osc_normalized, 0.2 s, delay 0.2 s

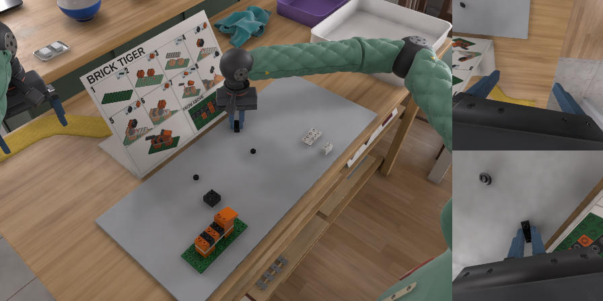R 759 -129 22, 0 0 -100, 62 79 0, 15. L 820 367 266, 0 0 -100, 0 100 0, 110. Camera 126 427 829, 52 -42 -74, -64 -76 -2

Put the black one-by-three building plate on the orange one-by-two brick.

[-0.002, 0.004, 0.115, 0.000, 0.000, 0.000, 0.88, 0.000, 0.000, 0.000, 0.000, 0.000, 0.000, -1.00]
